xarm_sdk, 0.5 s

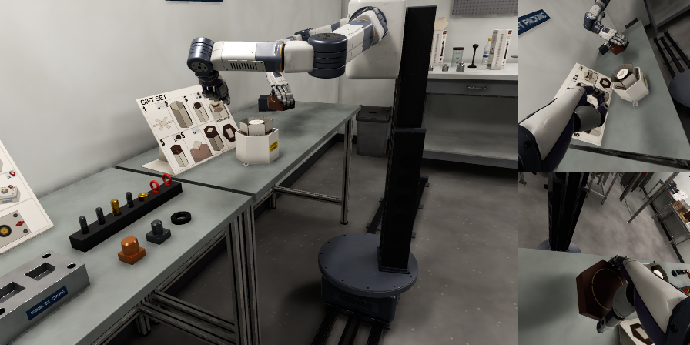R 412 -87 988, 5 -12 -99, -65 75 -13, 96, tips -4 -7 120, 24 120 114, 4 121 115, -13 128 107, -30 122 86. L 503 441 1072, 3 -17 -99, -17 97 -17, 0, tips 33 -78 94, 29 -109 121, 5 -40 64, -10 -38 59, -22 -37 55. Base. Camera 114 1513 1327, 23 -89 -39, -97 -23 -5
right.set_servo_cartesian([411.6, -87.2, 987.9, -172.7, -2.2, -139.5])
right.set_gripper_position(850)
right.move_thumb(-4.2, -6.7, 120.2)
right.move_index(24.0, 119.5, 114.2)
right.move_middle(4.1, 121.1, 115.4)
right.move_ring(-12.8, 127.6, 106.7)
right.move_little(-30.0, 122.4, 86.4)
left.set_servo_cartesian([503.0, 440.6, 1071.5, -170.2, 0.1, -169.9])
left.set_gripper_position(0)
left.move_thumb(32.7, -77.7, 94.1)
left.move_index(28.5, -109.4, 121.2)
left.move_middle(5.3, -40.2, 64.1)
left.move_ring(-9.5, -37.6, 58.8)
left.move_little(-22.0, -37.4, 54.8)
base.move(0.0, 0.0, 0.0)

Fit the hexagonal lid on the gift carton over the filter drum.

right.set_servo_cartesian([430.8, 30.0, 1011.1, -171.3, -1.5, -150.8])
right.move_thumb(-1.6, 12.4, 124.4)
right.move_index(23.0, 111.4, 118.1)
right.move_middle(3.1, 111.9, 118.8)
right.move_ring(-12.8, 127.6, 106.8)
right.move_little(-29.9, 122.5, 86.4)
left.set_servo_cartesian([502.9, 440.4, 1071.7, -170.1, 0.1, -169.9])
left.move_thumb(32.7, -77.6, 94.1)
left.move_index(29.0, -109.8, 121.2)
left.move_middle(5.3, -40.2, 64.0)
left.move_ring(-9.5, -37.6, 58.7)
left.move_little(-21.9, -37.2, 54.4)
base.move(0.0, 0.1, 0.0)
